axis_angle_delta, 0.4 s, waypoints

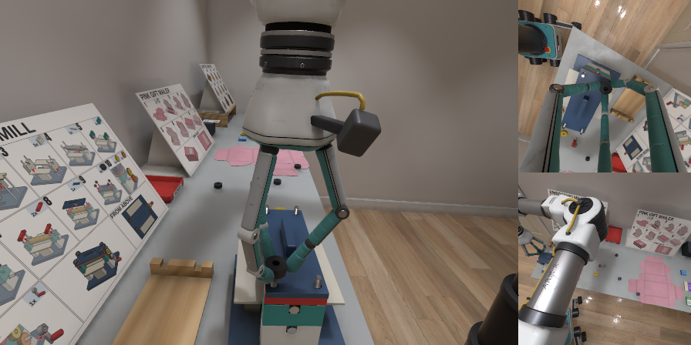R 519 -86 156, 0 0 -100, 91 -41 0, 19, tips 0 -15 199, 16 9 199, -12 8 199. Base. Camera 633 127 364, -35 -86 -38, -93 35 5

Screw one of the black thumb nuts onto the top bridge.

position: -0.1 -0.1 -1.6; gripper: 0.4; thumb: 0.0 0.7 -0.2; index: -1.3 -0.8 -0.5; middle: 1.2 -0.5 -0.4
base: 0.0 0.0 0.0
